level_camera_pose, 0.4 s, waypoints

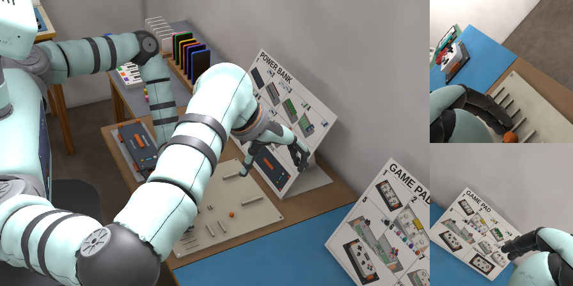R 111 575 640, 0 100 0, 97 0 24, 81, tips 13 -10 103, 18 89 104, 3 89 105. L -64 1050 932, 0 100 0, -44 0 90, 24, tips 13 -21 104, 20 -58 105, 6 -58 105. Base. Camera 1064, 1 63 77, 100 -2 0
R528644410500600500597500524081t500500500i500500500m500500500 L484763483500600500456500590024t500500500i500500500m500500500 B500500500

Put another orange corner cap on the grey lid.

L484763483500600500456500590012t500496500i500507500m500507500
